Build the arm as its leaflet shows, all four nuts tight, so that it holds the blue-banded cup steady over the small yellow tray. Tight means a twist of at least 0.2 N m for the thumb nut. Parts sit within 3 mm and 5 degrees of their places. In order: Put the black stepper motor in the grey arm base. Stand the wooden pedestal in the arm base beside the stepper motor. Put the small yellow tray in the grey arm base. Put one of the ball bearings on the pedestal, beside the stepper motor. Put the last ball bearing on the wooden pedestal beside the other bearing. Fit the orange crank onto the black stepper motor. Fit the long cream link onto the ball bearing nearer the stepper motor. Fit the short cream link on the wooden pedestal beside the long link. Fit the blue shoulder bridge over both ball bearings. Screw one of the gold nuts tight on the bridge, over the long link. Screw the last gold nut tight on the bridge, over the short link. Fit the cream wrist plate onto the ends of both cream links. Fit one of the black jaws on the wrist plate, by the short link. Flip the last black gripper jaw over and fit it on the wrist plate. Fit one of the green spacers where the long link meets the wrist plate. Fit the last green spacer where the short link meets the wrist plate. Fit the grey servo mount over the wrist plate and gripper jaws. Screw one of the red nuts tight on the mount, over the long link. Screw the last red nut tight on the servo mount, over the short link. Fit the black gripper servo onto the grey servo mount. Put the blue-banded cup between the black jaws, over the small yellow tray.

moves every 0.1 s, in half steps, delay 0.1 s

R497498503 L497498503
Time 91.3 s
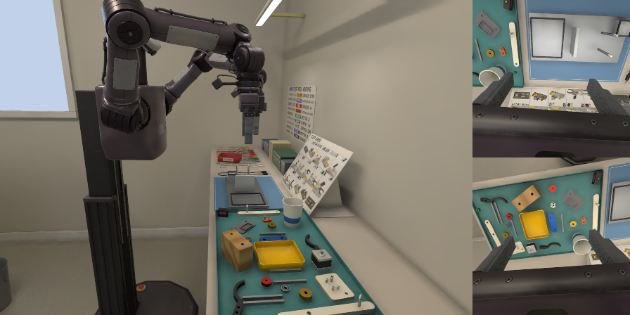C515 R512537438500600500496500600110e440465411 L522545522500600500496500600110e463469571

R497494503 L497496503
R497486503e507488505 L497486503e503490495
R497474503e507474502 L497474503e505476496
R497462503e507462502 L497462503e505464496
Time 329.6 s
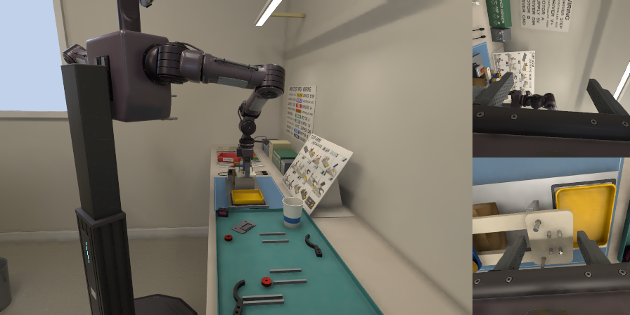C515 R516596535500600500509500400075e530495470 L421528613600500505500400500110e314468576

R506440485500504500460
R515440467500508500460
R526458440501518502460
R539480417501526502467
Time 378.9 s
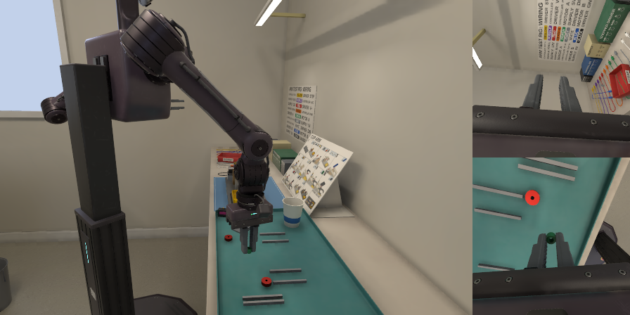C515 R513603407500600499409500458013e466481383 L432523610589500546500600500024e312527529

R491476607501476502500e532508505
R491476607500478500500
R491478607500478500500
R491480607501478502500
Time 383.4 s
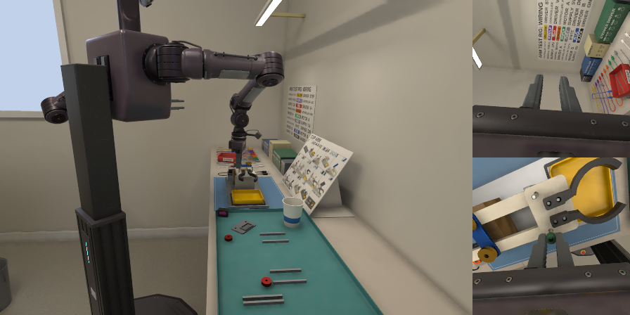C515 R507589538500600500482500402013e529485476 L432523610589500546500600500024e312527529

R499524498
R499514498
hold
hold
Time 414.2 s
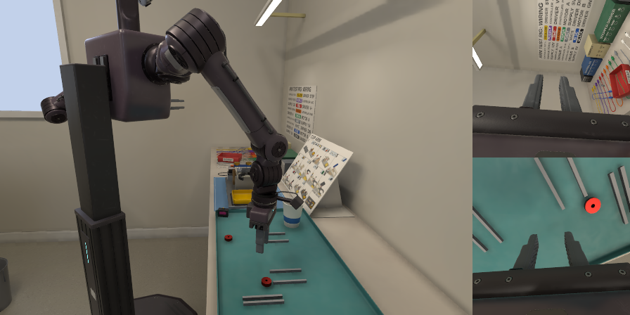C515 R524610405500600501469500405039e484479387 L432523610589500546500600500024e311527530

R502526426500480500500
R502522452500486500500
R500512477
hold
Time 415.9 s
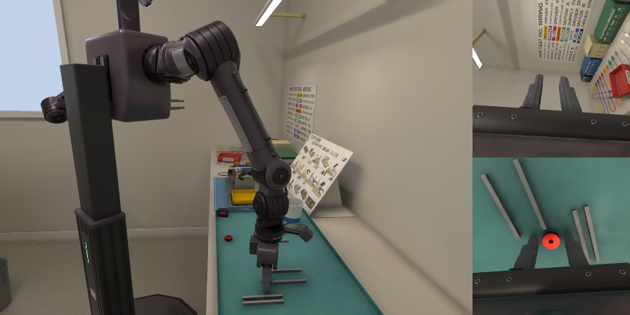C515 R525620391500600500483500401039e490483390 L432523610589500546500600500024e311526530

R498498501
hold
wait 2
R497498500500500500493
hold
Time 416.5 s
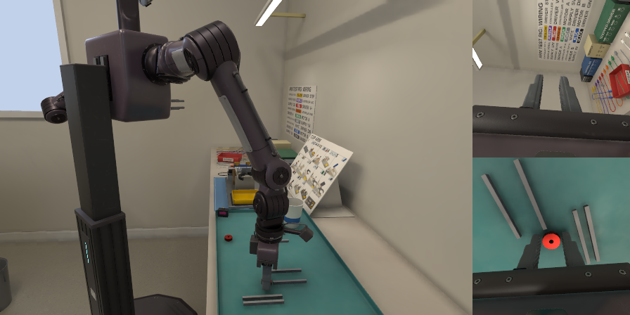C515 R525620391500600500483500401032e490483390 L432523610589500546500600500024e311526530

R498498501500500500493
R498498501
hold
hold
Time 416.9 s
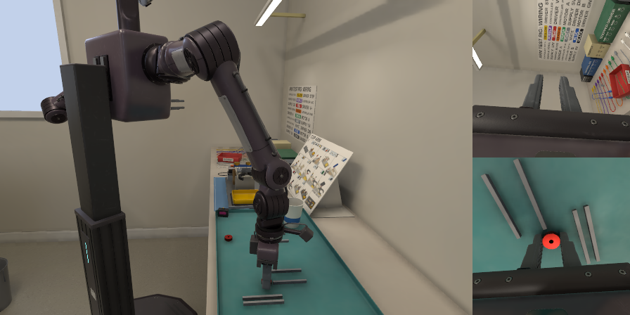C515 R525620391500600500483500401025e491483390 L432523610589500546500600500024e311526530

hold
hold
hold
R497498503
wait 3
R498482501
R497466505500498500500
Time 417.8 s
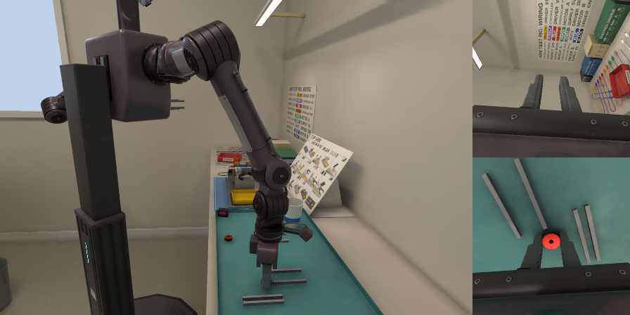C515 R525620391500600500483500401025e490482390 L432523610589500546500600500024e311527530

R494456528500484500500e473474489
R491454556500468500500
R490460580500456500500
R489468594500446500500
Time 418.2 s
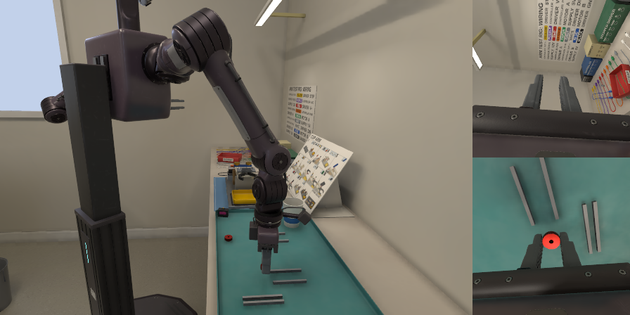C515 R524611397500600500495500400025e486478388 L432523610589500546500600500024e312526529

R489470601500442500500e509488505
R489470601500444500500
R489468601500444500500
R488470600500442500500
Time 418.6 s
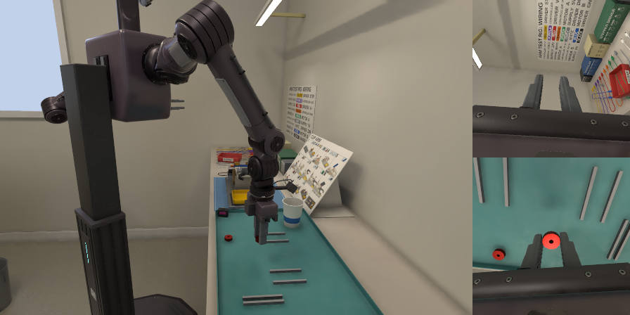C515 R522605419501600500537500407025e488475390 L432523610589500546500600500024e312527530

R488470600500442500500
R488470600500444500500e535518518
R489472601500444500500e542526523
R489474601500444500500
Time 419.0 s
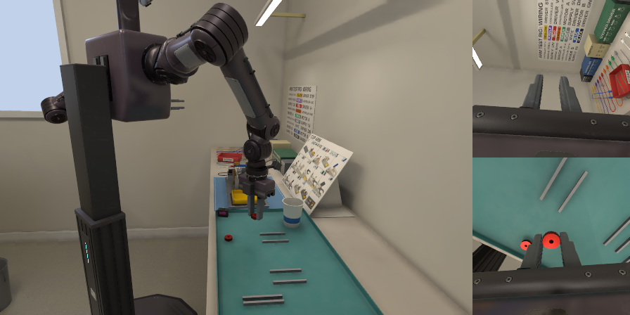C515 R520598441501600500573499432025e495476393 L432523610589500546500600500024e312527530

R488474600500444500500
R488474600500442500500
R489476601500442500500
R488478600500444500500
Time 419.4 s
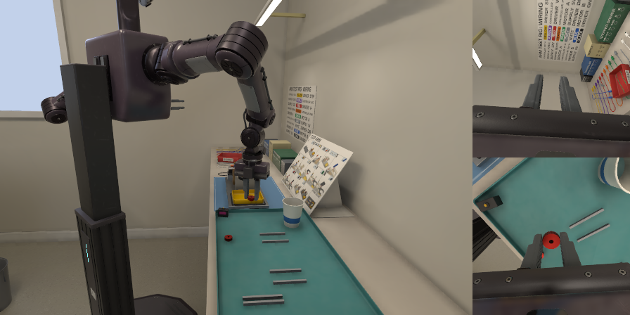C515 R518592463501600500595499469025e507482402 L432523610589500546500600500024e311527530

R488478600500444500500
R488478600500444500500
R487480598500444500500
R488480600500444500500
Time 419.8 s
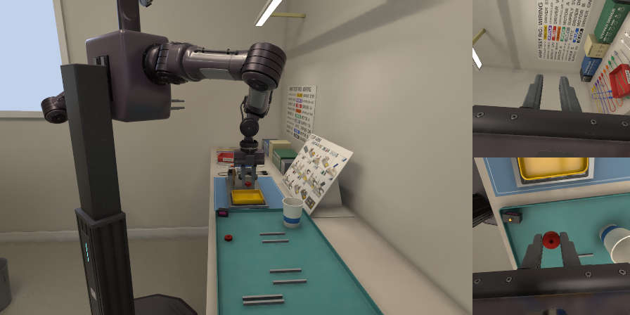C515 R515588485501600500599499512025e521489418 L432523610589500546500600500024e311527529

R487482598500442500500e540510604
R488482600500442500500e533504607
R489482598500444500500e525490608
R487482598500444500500e518476611
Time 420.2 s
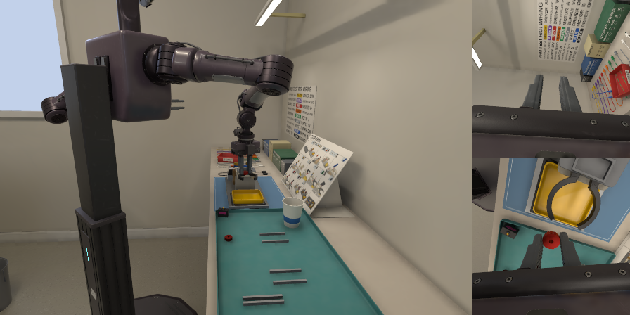C515 R513584508500600500584500554025e529492440 L432523610589500546500600500024e311527529

R489482598502444499500e508474609
R489486594500446500500e500470605
R491498574500456500500e493476587
R495508551502470499500e492490560
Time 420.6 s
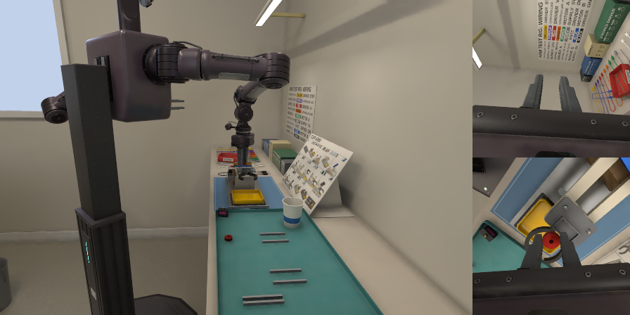C515 R511581529500600500555500584025e531486464 L432523610589500546500600500024e311527529

R496510524502484499500
hold
hold
hold
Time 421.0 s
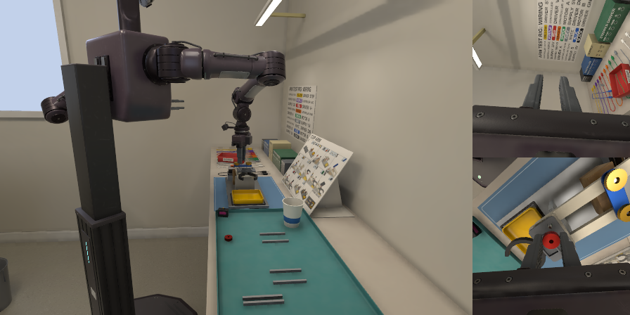C515 R510582537501600500542500591025e530485472 L432523610589500546500600500024e311526529

R500498497
hold
R500498497
R502498496
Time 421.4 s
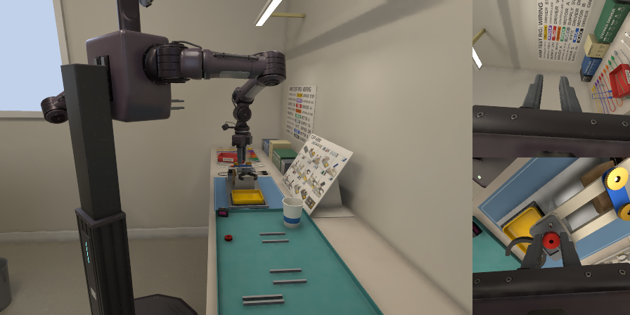C515 R510582537501600500542499591025e530485472 L432523610589500546500600500024e311526529

hold
hold
hold
hold
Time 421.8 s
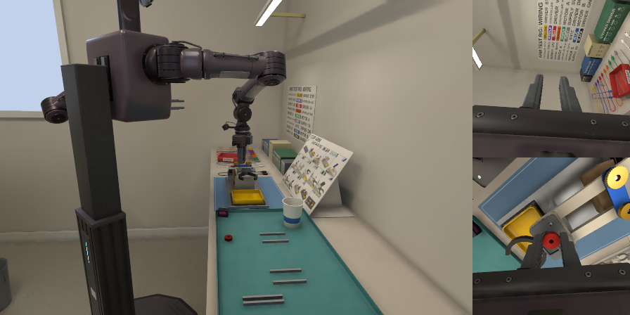C515 R510582536501600500542499591025e530485472 L432523610589500546500600500024e311526529

R491510502500500503500
R484518505
R485520504
R490516503
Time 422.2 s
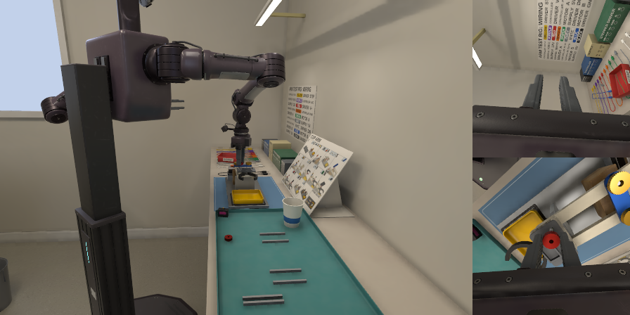C515 R508585537500600500542500591025e530486473 L432523610589500546500600500024e311526529

R494512499
R497508497
R500504497
R500502497
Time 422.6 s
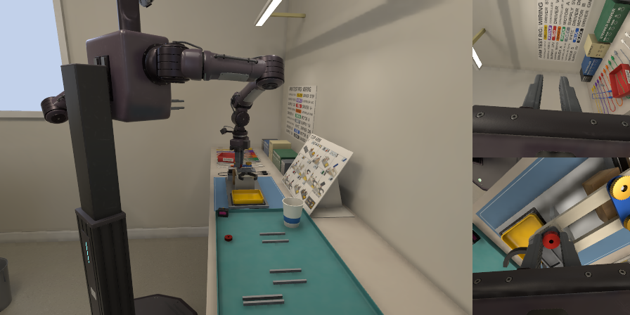C515 R507587538500600500542500591025e530488474 L432523610589500546500600500024e311526529

hold
hold
R500500497500548500500
R500500497500598500500
R500500497500616500500
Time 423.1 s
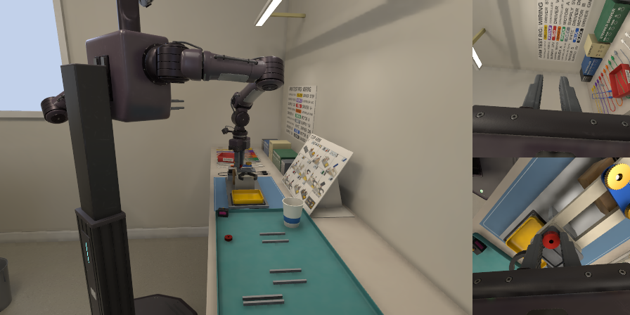C515 R507587538500600500563500578025e530489474 L431523610589500546500600500024e311526529

R502500499500616500500
R502500499500614500500
R502500499500614500500e498508501
R502500499500616500500e499494506
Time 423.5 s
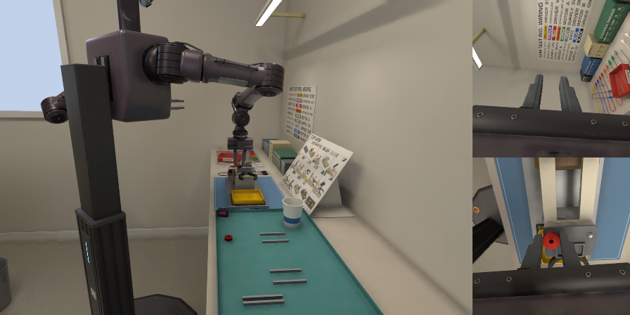C515 R508588538499600500600501501025e530494472 L431523610589500546500600500024e311526529

R500500497500616500500
R500500497500616497500e500498503
R500500497499616498500
R500500497500616500500e500504497
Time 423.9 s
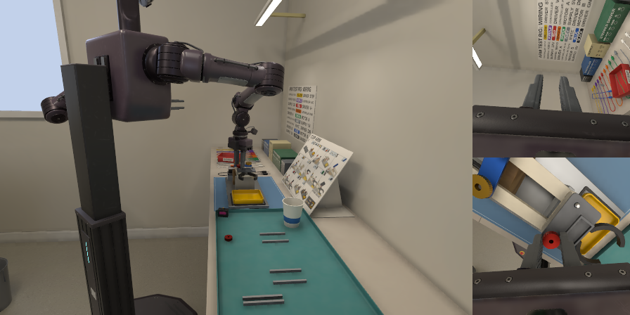C515 R508588538500600499556500417025e530493473 L431523610589500546500600500024e311526529

R500500497500616500500e502494499
R500500497500616500500
R499500496500616500500e498506501
R499500496500616500500e500496503
